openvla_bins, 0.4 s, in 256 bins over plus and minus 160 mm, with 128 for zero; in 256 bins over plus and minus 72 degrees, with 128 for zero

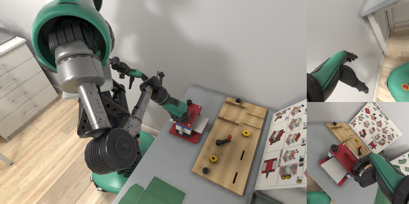R 111 73 852, 9 69 72, 97 11 -23, 11, tips 10 30 123, 26 56 125, 4 57 125, -10 43 56, -22 42 51. L -97 -107 1272, 10 68 72, -97 24 -10, 96, tips 15 12 123, 21 -106 124, 4 -106 125, -13 -107 122, -28 -104 102. Base. Camera 1579, -9 -69 -72

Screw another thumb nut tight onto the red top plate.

127 128 128 129 135 135 0 130 128 128 128 127 127 128 128 128 128 128 128 128 128 128 128 128 128 128 128 128 255 128 128 128 128 128 128 128 128 128 128 128 128 128 128 128 128 128 128
